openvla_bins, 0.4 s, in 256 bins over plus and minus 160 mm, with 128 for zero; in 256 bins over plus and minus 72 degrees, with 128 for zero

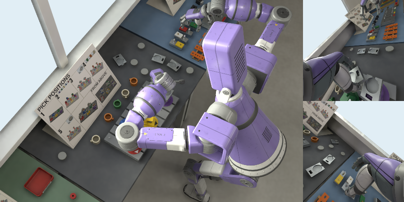R 203 -383 1826, -3 46 89, -93 -33 14, 63, tips 15 7 125, 23 86 125, 6 86 125, -10 40 66. L 38 -83 1721, -2 45 89, 31 85 -42, 44, tips 15 -17 124, 23 -76 125, 7 -76 125, -10 -42 56. Base. Camera 1623, 2 -46 -89

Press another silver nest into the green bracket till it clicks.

128 128 128 128 128 128 168 128 128 128 128 128 128 128 128 128 128 128 128 78 155 120 129 111 94 78 128 128 128 128 128 128 128 128 128 128 128 128 128 128 128
